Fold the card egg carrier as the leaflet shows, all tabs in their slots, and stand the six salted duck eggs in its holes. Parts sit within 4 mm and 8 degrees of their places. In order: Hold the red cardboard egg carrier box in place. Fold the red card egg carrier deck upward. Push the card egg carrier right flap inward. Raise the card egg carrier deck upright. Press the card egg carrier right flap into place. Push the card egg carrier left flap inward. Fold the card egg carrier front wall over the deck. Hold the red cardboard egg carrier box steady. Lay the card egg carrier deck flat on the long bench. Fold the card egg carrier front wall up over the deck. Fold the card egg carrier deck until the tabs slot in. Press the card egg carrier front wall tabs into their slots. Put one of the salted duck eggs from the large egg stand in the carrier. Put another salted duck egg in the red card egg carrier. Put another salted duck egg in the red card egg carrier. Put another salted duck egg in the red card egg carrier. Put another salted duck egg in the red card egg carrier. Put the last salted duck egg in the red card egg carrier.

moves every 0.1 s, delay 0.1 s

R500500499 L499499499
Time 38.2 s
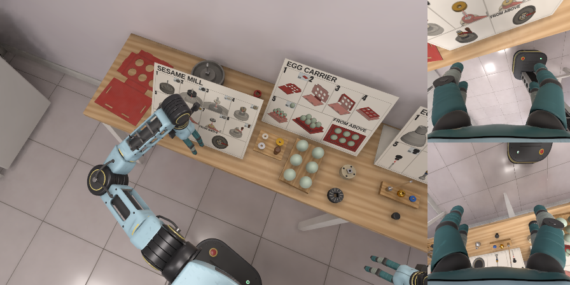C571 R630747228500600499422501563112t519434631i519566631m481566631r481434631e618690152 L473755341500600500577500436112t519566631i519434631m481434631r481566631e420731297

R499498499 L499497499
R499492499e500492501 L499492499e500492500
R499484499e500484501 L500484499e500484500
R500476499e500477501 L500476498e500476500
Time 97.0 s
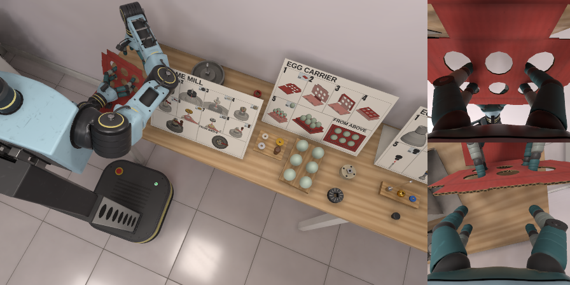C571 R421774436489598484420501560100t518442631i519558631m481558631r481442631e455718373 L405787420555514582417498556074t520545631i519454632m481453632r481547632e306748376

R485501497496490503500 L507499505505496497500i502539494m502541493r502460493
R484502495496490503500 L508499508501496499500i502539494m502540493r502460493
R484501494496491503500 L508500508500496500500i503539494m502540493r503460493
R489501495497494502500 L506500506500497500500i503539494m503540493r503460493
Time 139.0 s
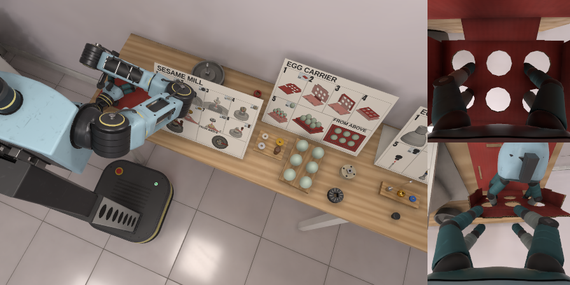C571 R412764412517593531411501545049t518467631i519532631m481532631r481467631e471723361 L409787424550509586414498551073t519544631i519455632m481457631r481539631e312750375

R500502499502500499500 Li507529496m511527498r512479498
R500504499503500499500 Li507529496m511527498r512479498
R500506499504500498500 Li507529496m511527498r512479498
R500507500504500498500 Li507529496m511527498r512479498
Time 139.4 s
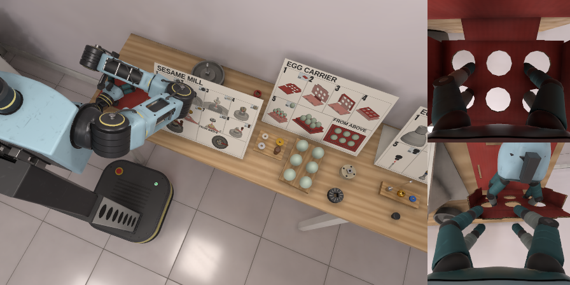C571 R412765412518592534411500545049t518467631i519532631m481532631r481467631e471724360 L409787424550509586414498551073t519544631i519455632m481457631r481539631e312750375

R500507500503499498500 Li507529496m511527498r512479498
R500506500503499499500 Li507529496m511527498r512479498
R500506500503500499500 Li507529496m511527498r512479498
R501506500503500499500 Li507529496m511527498r512479498
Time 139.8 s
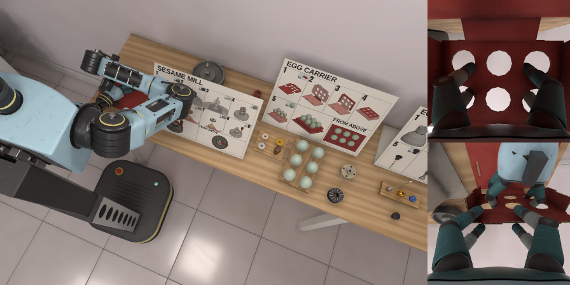C571 R413768412519590538411500545049t518467631i519532631m481532631r481467631e471724359 L409787424550509586414498551073t519544631i519455632m481457631r481539631e312750375

R501506502503500499500 Li507529496m511527498r512479498
R502506503502500499500 Li507529496m511527498r512479498
R501505503502500499500 Li507529496m511527498r512479498
R501505503 Li507529496m511528498r512479498
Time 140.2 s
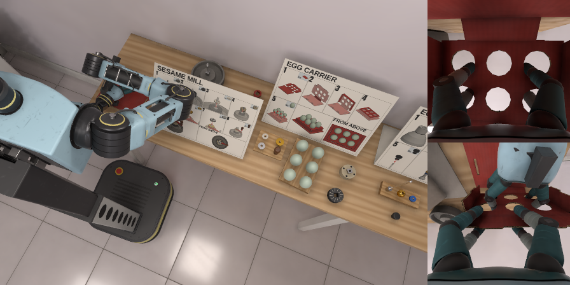C571 R413770413521589540411500545049t518467631i519532631m481532631r481467631e471725359 L409787424550509586414498551073t519544631i519455632m481457631r481539631e312750375

R501505503502500499500 Li507529496m511528498r512479498
R502503503 Li507529496m511528498r512479498
R502500503 Li507529496m511528497r512478498
R502498502 Li507529496m511528497r512478498
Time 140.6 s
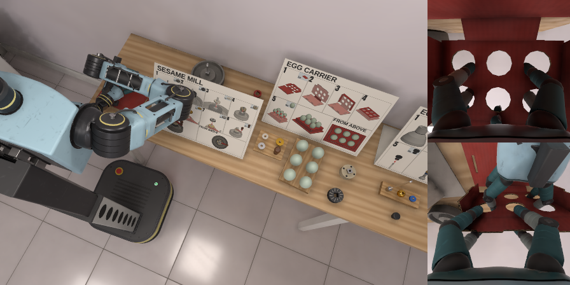C571 R414771415521588542411501545049t518467631i519532631m481532631r481467631e471725359 L409787424550509586414498551073t519544631i519455632m481457631r481539631e312750375

R502497502501500499500 Li507529496m511528497r512478498
R502497502 Li507529496m511528497r512478498
R502497502 Li507529496m512528497r512478498
R502497503501500500500i500501499 Li507530496m512529497r512477497
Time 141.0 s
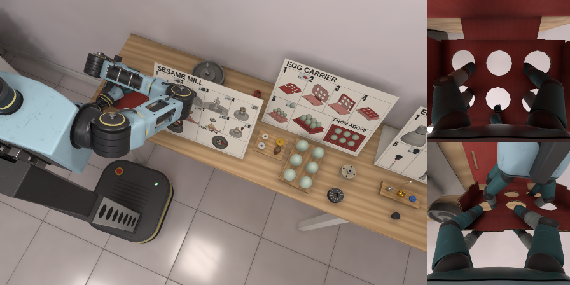C571 R415771416522588542411501545050t518467631i519533632m481532631r481467631e471725359 L409787424550509586414498551073t519544631i519455632m481457631r481540631e312750375

R502497503 Lt498481499i507530496m512529497r512476497
R502497504502500500500 Li507531496m512530497r512476497
R502497504 Li507531496m512530497r512476497
R502497504502501499500 Li507531496m512530497r512475497
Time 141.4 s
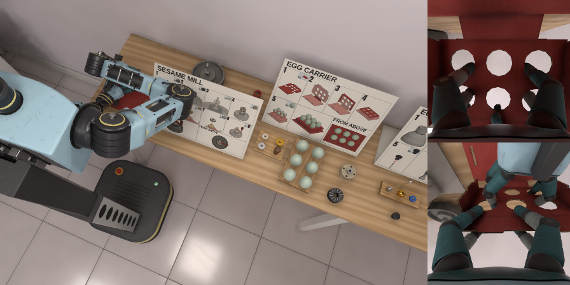C571 R415770417522587543410500544050t518467631i519533631m481532631r481467631e471724359 L409786425550510586414498550073t519544631i519455632m481457631r481540631e312750375

R502496504 Lt498480499i507532495m512532496r512474497
Lt498479498i507533495m512533495r512473496
R501497503 Li507534494m511534494r512471495
Lt497478498i507535494m511535494r512470495
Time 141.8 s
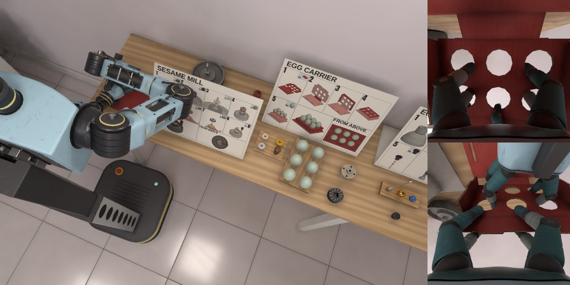C571 R415770418523587544410501544050t518467631i519533631m481532631r481467631e471724360 L409786425550510586414499551073t519544631i519455632m481456631r481541631e312749375

Li507535494m512534494r512470495
Ri500501501 Lt498479499i507534495m512533495r512472496
Lt498480499i507533495m512533496r512473496
R502497503502500500500 Li507532495m512532496r512473496
R503496505503500499500 Li507532495m512532495r512473496
R504496507504500499500 Li507533495m512533495r512472496
R504496507505501498500 Lt498479499i507534495m512534495r512471496
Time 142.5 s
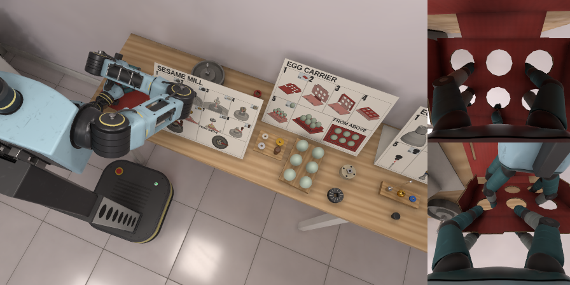C571 R416770418523586545410501543050t519467631i519533631m481532631r481467631e471724360 L409786425550510586414499551073t519544631i519455632m481456631r481541631e312749375

R504495508506501498500 Lt498479498i507534494m512534494r512471495
R504495507507501498500 Lt497478498i507536494m512536494r512468495
R504495507507501497500 Lt497477498i507537493m512538493r512466494
R503496506508502497500 Li507536494m512537493r512467494
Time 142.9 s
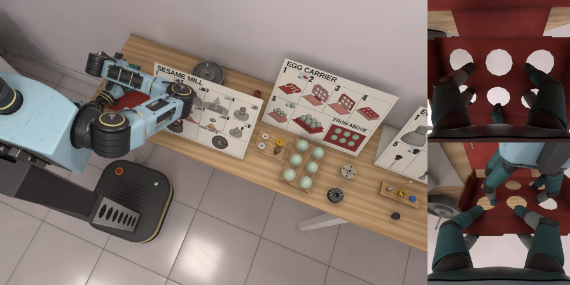C571 R416769420524584549409501542050t519467631i519533631m481532631r481467631e472723360 L409786426550511586414499550073t519544631i519455632m481456632r481542632e312749376

R502496505508502497500 Lt500479498i500537494m500537494
R502496504508502498500i500501500
R502496503508502498500
R502496503508502498500 L497502492
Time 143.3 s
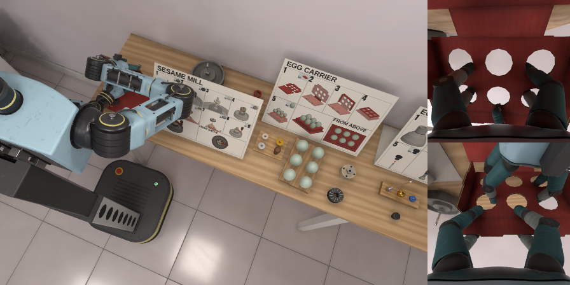C571 R416769420527580554409502542050t519467631i519533631m481532631r481467631e471724359 L409786426550511586413499550072t520543631i519455632m481456632r481542632e312749376

R502496503508502497500m500501499 Lt498481499i500535495m500535494r500468495
R502496503508502497500
R502497503509502497500 Li500534496m500534495r500469496
R502497503509502498500
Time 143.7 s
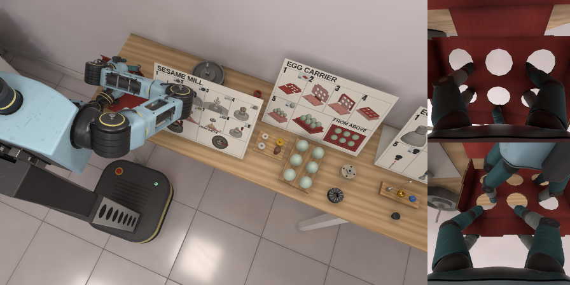C571 R416769420529575559409502542050t519467631i519533631m481532631r481467631e471724359 L409786426550511586414499550072t521543630i519455632m481456632r481542632e312749376

R503497503509502498500 Lr500469495
R503497503509502497500 Lt498480499i500537495m500536494r500467494
R503497504509502497500m500502500 Lt498478499i500539494m500538493r500464493
R502497504509502497500 Lm500539493
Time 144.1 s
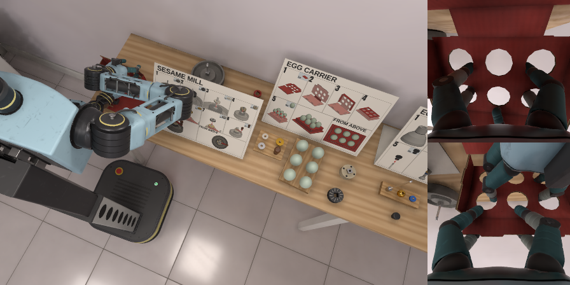C571 R416769419531570564409502542050t519467631i519534631m481533631r481467631e471725359 L409786426550511586413498550072t521543630i519455632m481456632r481542632e312749376

R502497504509502497500 Li500539493m500539492
R502497503509503497500e497499503
R503498503509503497500t500499501i500500501
R503498504509502497500
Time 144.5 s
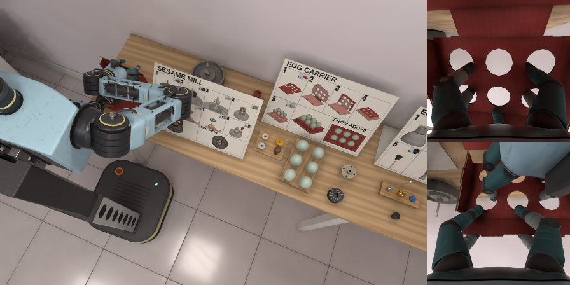C571 R416769419533564569409502542050t519467631i519534631m481533631r481467631e470725359 L409786426550510586413498550072t521543631i519455632m481456632r481542632e312749376

R503497504510502497500t499498500
R503497505509502498500t499498500m500501500
Rr500500499
R503497505
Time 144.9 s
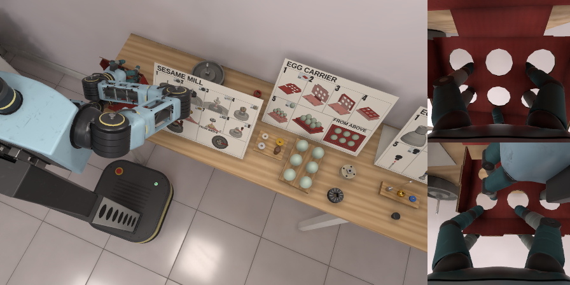C571 R416769419535559573409502542050t519467631i519533631m481533631r481467631e469726359 L409786426550510586413498550072t521543631i519455632m481456632r481542632e312749376

Rm500501500
Rm500501501r500499500
Ri500499501
R503497504
R502498502503503500500m500501500
R501499499502503500500t499498501
R500500498
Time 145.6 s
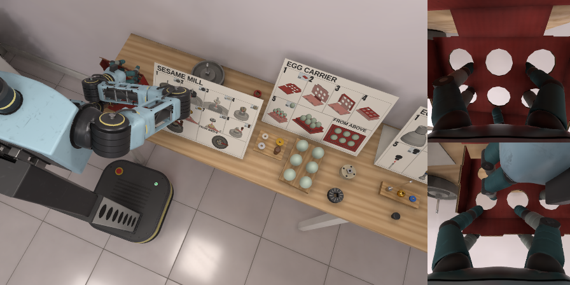C571 R416769418535559573409501542050t519467631i519533631m481533632r481467631e469726359 L409786426550510586413498550072t521543631i519455632m481456632r481542632e312749376

R500500497501502500500i500500501
R500501497501502501500
R500501497500502501500i500500501
R499502496t500498499m500501499
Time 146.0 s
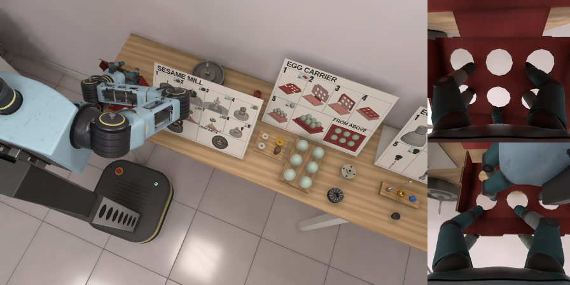C571 R415770416535560572410501543050t518467632i519533631m481533632r481467631e469727358 L409786425550510586414498550072t521543631i519455632m481456632r481541632e312749375

R498502497500502500500
R498503497500501501500t500500499r500500501
R499503498499501501500t500501500
Rt500502500
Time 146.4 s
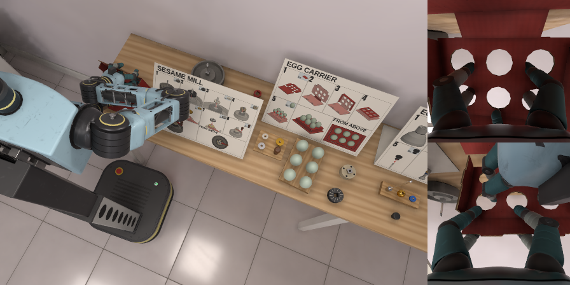C571 R414770415535561571410500544051t518465631i519532632m481534631r481466631e469727358 L409787424550510586414498551072t521543631i519455632m481457632r481540632e312749375

R500503499498501500500
R499504499498501501500m500499500
R499505498498501501500r500501500
R499503498498501501500i500501500 Lt498477498i500539493r500469494
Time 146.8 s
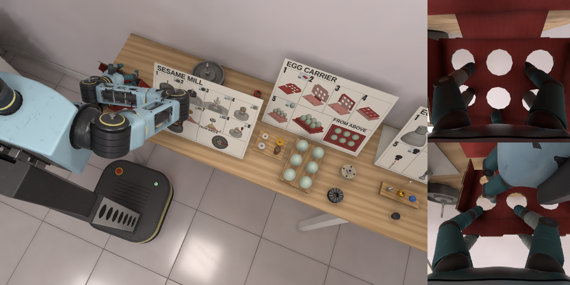C571 R414771415534563570410500544050t518467631i519533632m481534631r481466632e468728358 L409787424550509586414498551072t521544631i519455632m481458632r481538632e312749375

R499501497
hold
Rr500501499
Lr500472496
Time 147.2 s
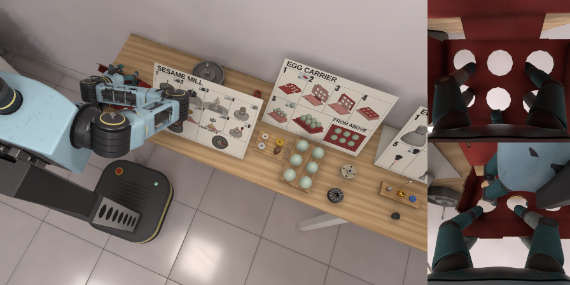C571 R414772414534564568410501545050t518467631i519533632m481533631r481467632e468728358 L409787424550509586414498551071t521544631i519456632m481458632r481537631e312749375

Ri500501499
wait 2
R497497498496499502500t500511500i500489500m500490500r500511500
R493494496492497504500t500512500i500488500m500488500r500512500
R492491496489497506500t500512500i500488500m500488500r500512500
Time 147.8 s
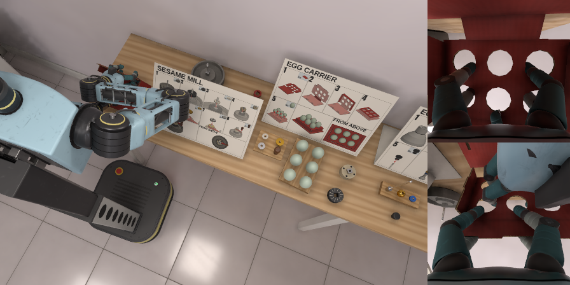C571 R413771414532568566410501543036t518475631i519527631m481527631r481474631e468728358 L409787424550509586414498551071t521544631i519456632m481458632r481537631e312749375

R491489496488497506500t500503499i500496499m500496499r500504499
R491487496487498506500t500511497i500484495m500484495r500516495
R489484496487499506500t500502499i500496499m500496499r500504499
R489484497487500506500t500511497i500484495m500484495r500516495
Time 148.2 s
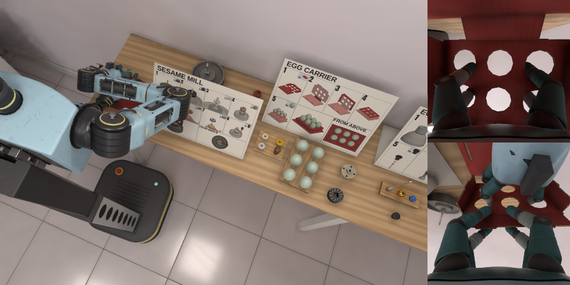C571 R409767412525580555409500541014t518484629i519515629m481515628r481486628e468726359 L409787424550509586414498551071t521544631i519456632m481458632r481537631e312749375

R490485499487500506500t500498502i500504503m500503503r500496503
R492486501487500506500t500504500i500494499m500494499r500506499
R494487503487500506500t500495502i500507503m500507503r500492503
R496488504487500505500r500494502
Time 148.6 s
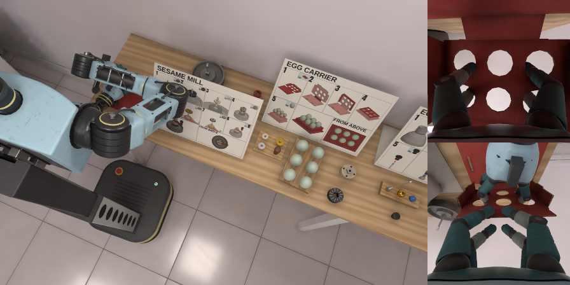C571 R406762412519589541409500541010t518486630i519512629m481512629r481489629e466726362 L409787424550509586414498551071t521544631i519456632m481458632r481537631e312749375

R496490504487500506500i500506502
R496493505487500506500
R497497506487500506500
R499499510488500506500
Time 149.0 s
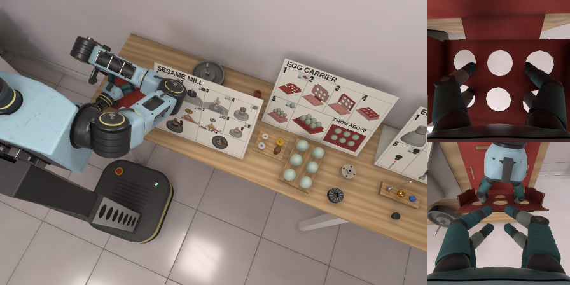C571 R405760414513595528409501541019t518482631i519517631m481517631r481483631e464725364 L409787424550509586414498551071t521544631i519456632m481458632r481537631e312749375

R502501513489500505500
R502501510492500504500
hold
hold
